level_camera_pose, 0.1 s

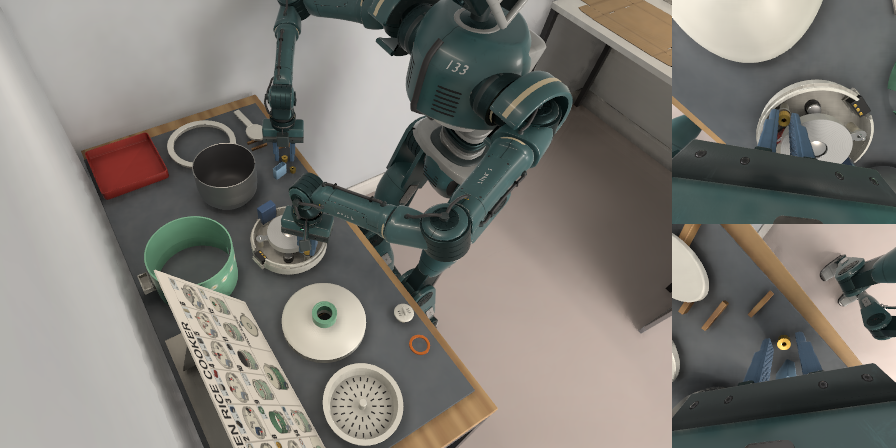R -100 1019 1020, 0 100 -1, 100 0 2, 32. L -22 978 670, 0 100 0, -97 0 25, 16. Base. Camera 1046, 4 79 61, 100 -5 0
R475755505500600499600500502032 L495744418500600500403500525016 B500500500

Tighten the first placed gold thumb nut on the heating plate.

L495744418500600500403500525007
